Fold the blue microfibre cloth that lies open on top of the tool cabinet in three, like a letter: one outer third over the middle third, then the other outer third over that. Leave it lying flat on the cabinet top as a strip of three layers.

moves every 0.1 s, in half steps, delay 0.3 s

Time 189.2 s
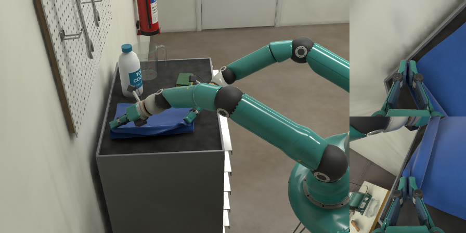C537 R499733551432536437465560572004e602680573 L431734550415552512546561564004e530678497

R506514513487508492500 L498508512487508510500
R507506505
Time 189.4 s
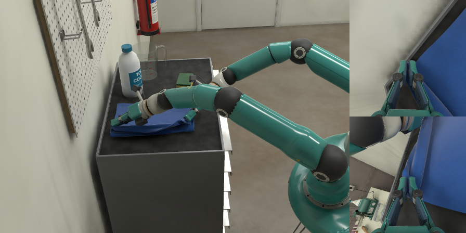C537 R499735556430534437473569567004e603682576 L431736554413548512546570554004e530681500

L498494498498502502500
hold
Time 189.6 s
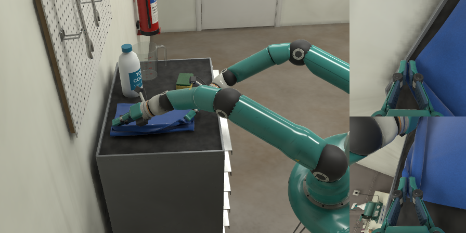C537 R499736558429532437477573564004e602684578 L431738556412547512546575548004e530683502

hold
R502498500500500500500 L502496500500500500500
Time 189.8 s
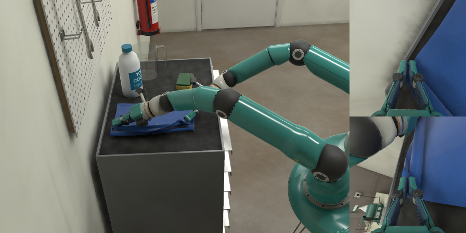C537 R499738559428532438479575563004e603685578 L431739557412546512546576546004e530684503

hold
L498494498
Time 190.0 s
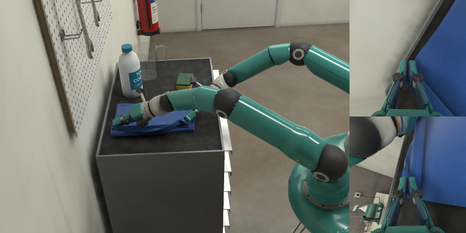C537 R499738559428532438480575563004e603685578 L431739557412546512546576545004e530684503

hold
R502496498500500500500 L502496498500500500500
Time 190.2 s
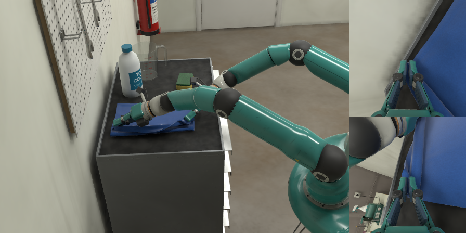C537 R499738559428532438479575563004e602685578 L432739557412546512546576546004e530683503

L502496500
hold
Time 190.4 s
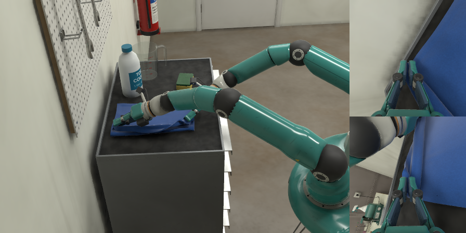C537 R499738559428532438479575563004e602685578 L432739557412546512546576546004e530684503

hold
R502496500500500500528 L500496498500500502528
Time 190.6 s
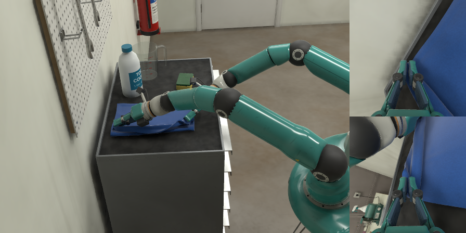C537 R499738559428532438479575563004e602685578 L432739557412546512546576546004e530683503

hold
hold
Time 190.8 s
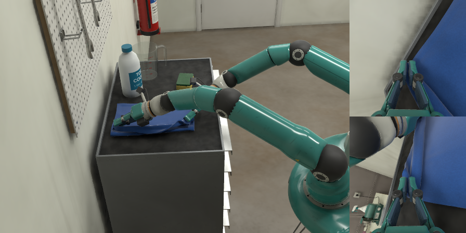C537 R499738559428532438479575563004e602685578 L432739557412546512546576546004e530683503

hold
hold
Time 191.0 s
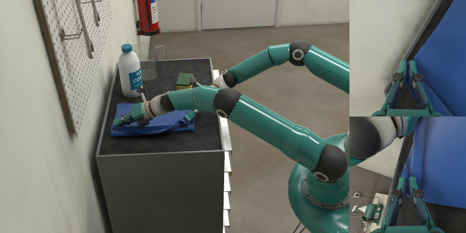C537 R499738559428532439479575563010e602685578 L432739557412546512546576546007e530683503

hold
hold
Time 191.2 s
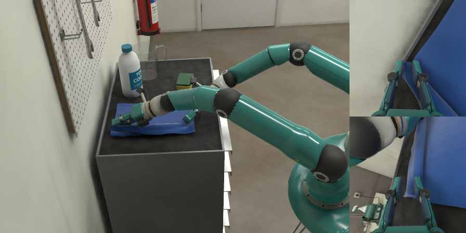C537 R499738559428532438479575563031e602685578 L432739557412546512546576546025e530683503

R504496503500500498500 L499492504
R508492515498498498500 L494488513498502502500
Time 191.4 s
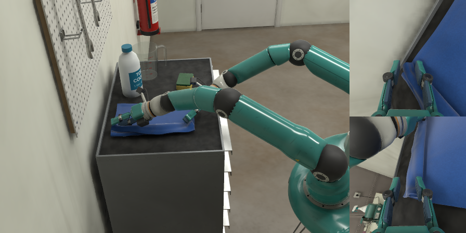C537 R499738559428532438479575563032e602685578 L432739557412546512546576546032e530684503

R508486527498498498500 L495484525
R505482536 L500482534
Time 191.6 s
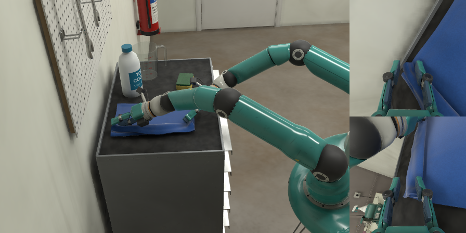C537 R499738559428532438479575563032e602685578 L432739557412546512546576546032e530684503

R503474536 L503474538
R503468536500500500510 L503466536500500500510
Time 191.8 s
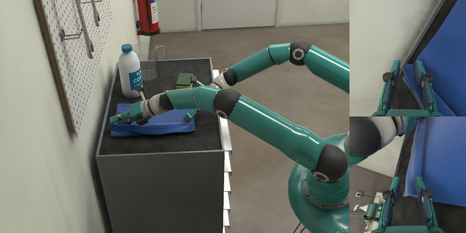C537 R500737561429532438480576562032e603685579 L431738559412545512545577545032e530685504

R504470544516498498500 L510468545515496494500
R507478556542496497500 L521478558540492483500
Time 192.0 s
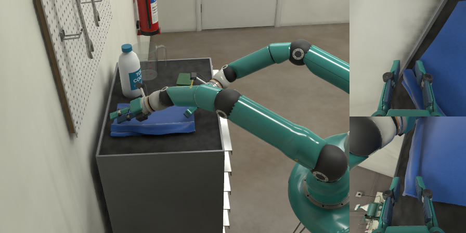C537 R500736564429532437480576562032e604686581 L431736562412545512546577545032e531687507

R508490563560496496500 L526488563553490475500
R508500563564494496500 L526498563557490475500
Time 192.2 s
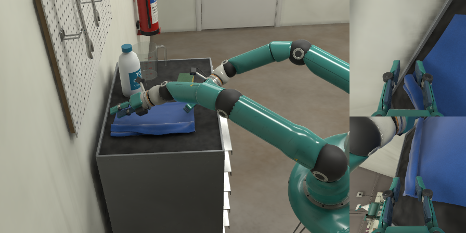C537 R500732570429533438480575563033e604686582 L431732568412546512546576546032e532689510

R508512563564494496500 L526510563559490474500
R508520563564496498500 L526518565559490472500
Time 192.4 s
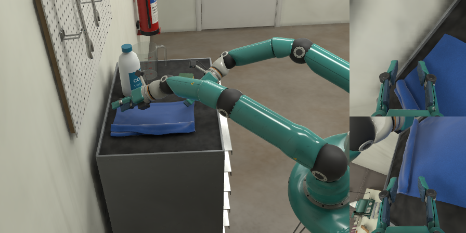C537 R501730577430545444479562576042e605685582 L433731575415550518549562561042e533691513

R507524558559496501500 L523522557551492475500
R506526546549496502500 L520522546542494483500
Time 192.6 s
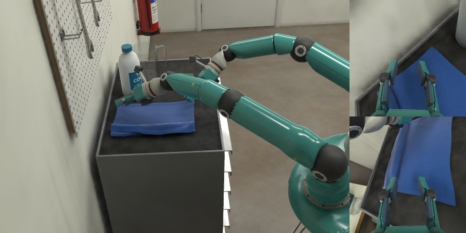C537 R501731584432558455478542588042e605683582 L436731582419553526552542575042e534693516

R504518530533498502500 L512516529529496488500
L505506511
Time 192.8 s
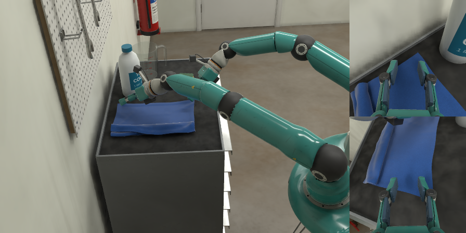C537 R502734591433567469476520595042e606682581 L439734589423554535552519583042e535697518

hold
R502498498 L502496498500500500500
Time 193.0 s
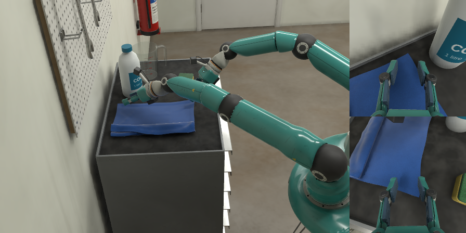C537 R502737596432571479474504597042e607680581 L441737594426553541550504586042e535700519

hold
hold
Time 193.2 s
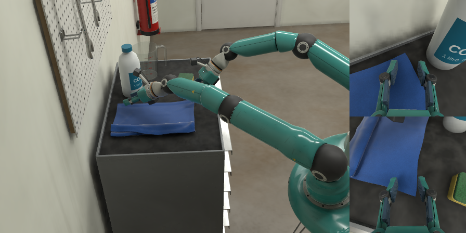C537 R502737597432571481474501597042e607680581 L441737595426553542550501587042e535702520

hold
R501484474498496502460 L495484476498496498460
R500470450497492506460 L490470451497490494460
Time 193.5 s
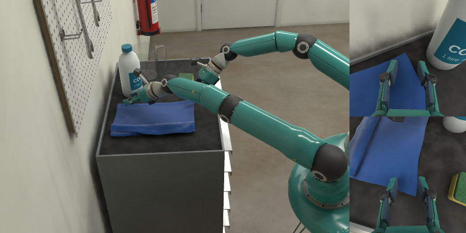C537 R502737597432571481475501597042e607680581 L441737595426553542550501587042e535702520

R499460428497490510460 L485460429499486490460
R501462413496490513461 L481462418496484488500
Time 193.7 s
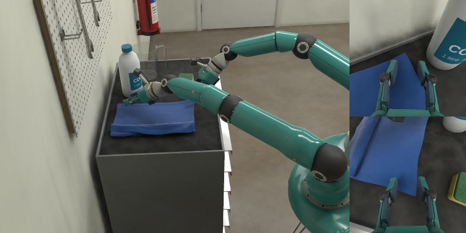C537 R502737596432571481474501597042e607680581 L441737594426553542550501587042e535702520

R498470405495490511500 L480470410495482489467
R498480405497492508500 L478480406495482489500
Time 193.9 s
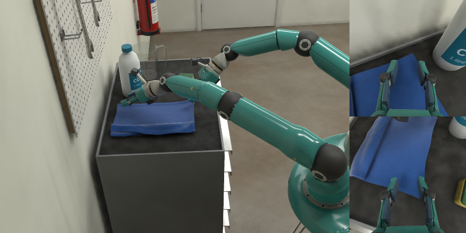C537 R502734590431568478471502596035e608676579 L439734588426555538545501589038e534696517

R498492404499494506500 L478492406496482488500
R500506403499494504500 L478506406496482486500
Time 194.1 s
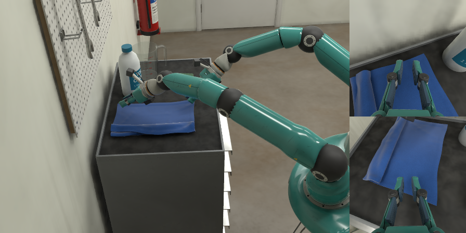C537 R502730580428565474467502594010e610671577 L437730578426559532540500592013e533690512

R498520407501496504500 L479520412496482488500
R500530417502498502500 L482530420495482491500
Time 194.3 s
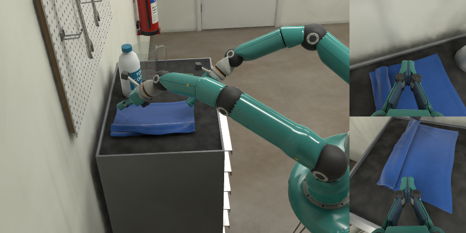C537 R502729569427562471465502594000e610667573 L434729568427563526533500594000e532685507

R500530437 L486528439497486492500
R501522460 L491520461497492494500
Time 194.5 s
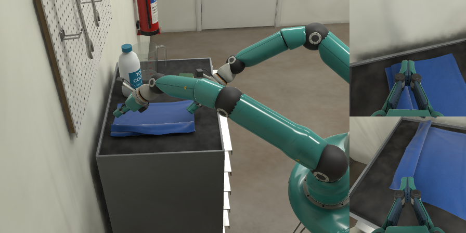C537 R502730558427561470463501593000e610665569 L432730558428566520527499596000e530682502

R501510480 L497508480
L501500494500498500500
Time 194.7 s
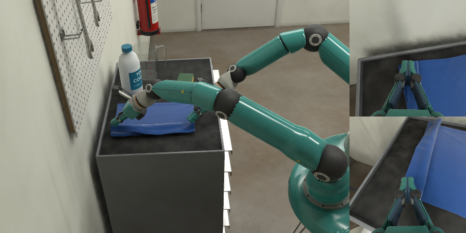C537 R502734550427561470462500593000e609664565 L430734549429569515521500598000e529681499

hold
hold
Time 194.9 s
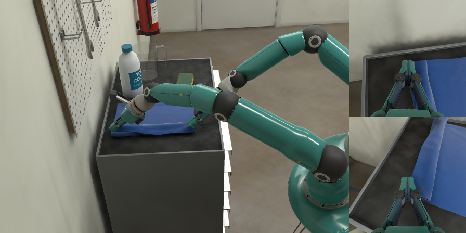C537 R502736547427561470462500593000e607664563 L430736546430570513519500598000e528682497

R501488524500500500540 L524492495499500494500
R500478548500500500540 L547486492500498486500
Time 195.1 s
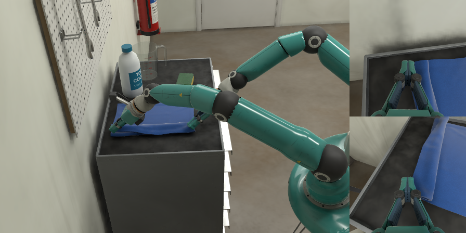C537 R502736546427561470462500593000e607665563 L430736546430570513518500598000e528682497

R503470570498500500540 L569478489500496482500
R505472584498502500540 L583482487499496478500
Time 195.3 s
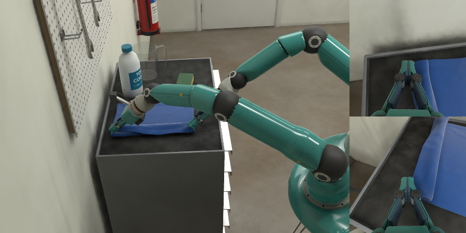C537 R502736546427561470462500593000e607665563 L430736546431571512518500598000e528682497

R503480590500504498539 L587490487497496476500
R501488591501504496500 L589500485497496474500
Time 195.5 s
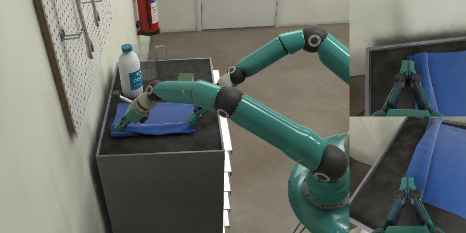C537 R502734553427561470462501593000e608665565 L436735545435575512517499599000e529677495

R502498593503506494500 L591510484497496474500
R504506592505508491500 L591518484495496474500
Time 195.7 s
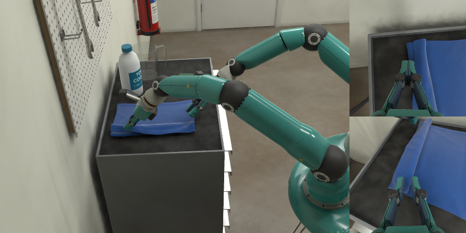C537 R502732561427561470463501593015e609666569 L443733544439579511516498599000e533670493

R503518588505510489500 L587528487493496477500
R502526582505512489500 L581536486493496479500
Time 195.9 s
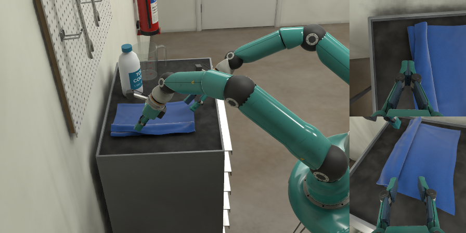C537 R502730574428563472465501594043e610668573 L455734542448585509513498599000e536665490

R502526562505510491500 L561534488496496482500
R501516538503506494500 L542524495496496488500
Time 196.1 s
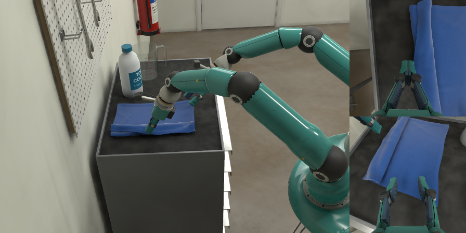C537 R502731581429565474467501594043e609672577 L463735541454589507512498599000e538661489

R502508518501504496500 L521512507
L508504519
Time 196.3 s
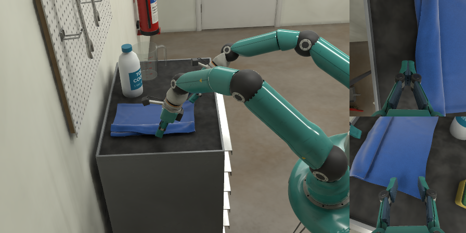C537 R502735593431569479472501596043e608676579 L474741540462593504510500599000e540659488

L503498522500500498500
R500496498 L501492520
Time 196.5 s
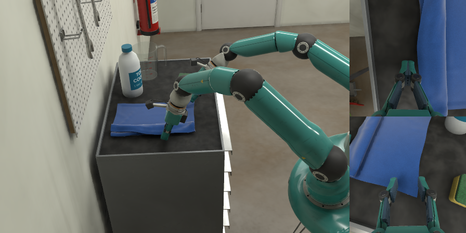C537 R502737596432571481474500596043e607680580 L477743540465594503509500600000e540659488

L500486518
L502486518
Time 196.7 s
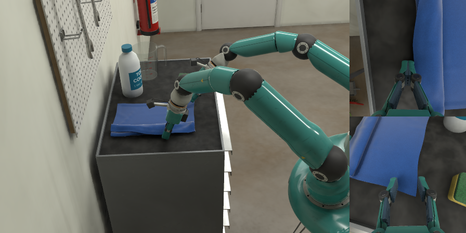C537 R502738597432571482474500597043e607680581 L477744542466594503509501600000e540659490

L502488518500502502500
L503488520501502506500
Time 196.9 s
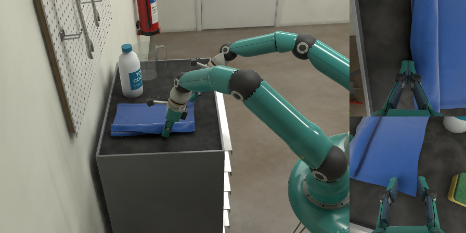C537 R502737597432571482474500597043e607680581 L477743544466594502509501600000e540660491

L503490524501502506500
L503492524501502506500
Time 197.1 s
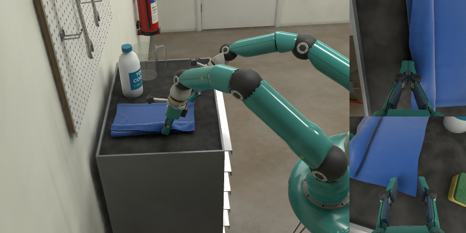C537 R502737597432571482474500597043e606680581 L477741547466594503509501600000e540661493

L502496514501502504500
hold
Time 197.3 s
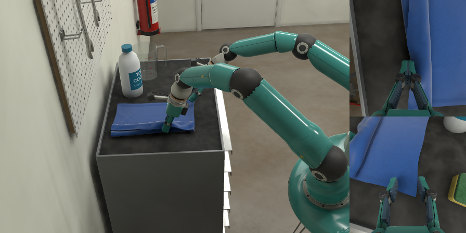C537 R502737596432571482474500597043e606680581 L477740549464593503510501600000e541661494

hold
hold
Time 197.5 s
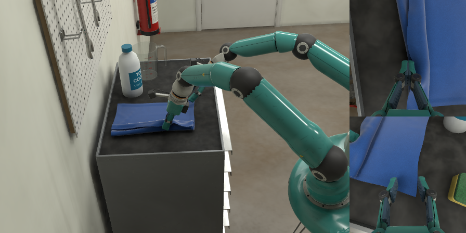C537 R502737597432571482474500597043e606680581 L478740552462593503511501599000e541661496

hold
L502494512502502504500
L501492526505504507500
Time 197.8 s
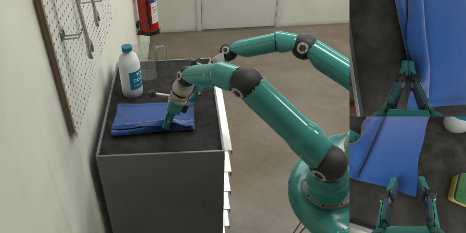C537 R502737596432571482474500597043e606680581 L478740552462592504511501599000e541661496

L505490536503504510500
L503488542502504512500
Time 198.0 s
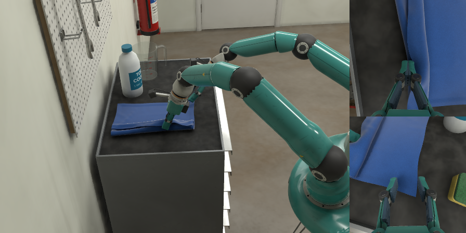C537 R502737596432571482474500597043e606680581 L478740552462592504511500599000e541661496

L504488546502504512500
L504488548502504512500
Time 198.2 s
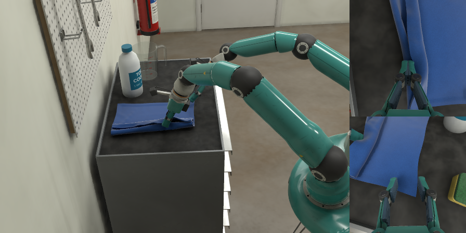C537 R502737596432571482474500597043e606680581 L478740556459591506513499599000e542662497

L504484548504506512500
L504482546504506512500
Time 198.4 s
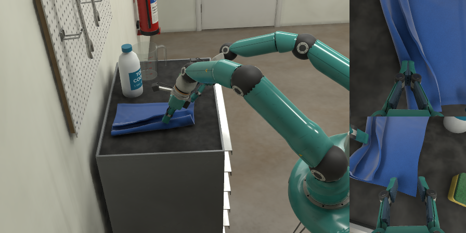C537 R502737596432571482474500597043e606680581 L478738561455589507514500599000e542662500

L502472544
R502494498 L497466541501502504540
